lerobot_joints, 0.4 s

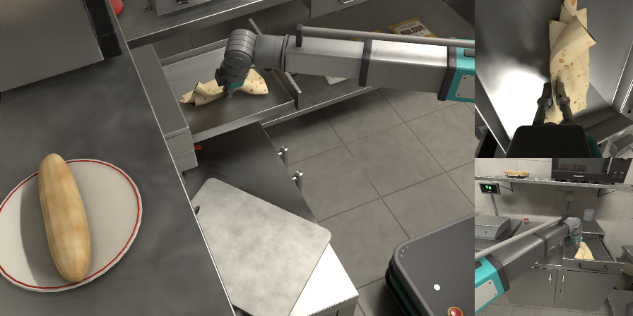R joints 35 144 144 -12 -72 -34, 706 -506 119, 14 -34 -93, 0 -94 34, 5. Torso joints 671. Camera 959 414 1055, -17 -59 -79, -93 36 -8
{"j1.pos": 35.0, "j2.pos": 144.2, "j3.pos": 144.2, "j4.pos": -12.1, "j5.pos": -72.2, "j6.pos": -34.3, "grip.pos": 7, "t1.pos": 670.9}

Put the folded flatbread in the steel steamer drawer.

{"j1.pos": 35.1, "j2.pos": 144.1, "j3.pos": 144.1, "j4.pos": -11.8, "j5.pos": -72.8, "j6.pos": -34.6, "grip.pos": 7, "t1.pos": 671.0}
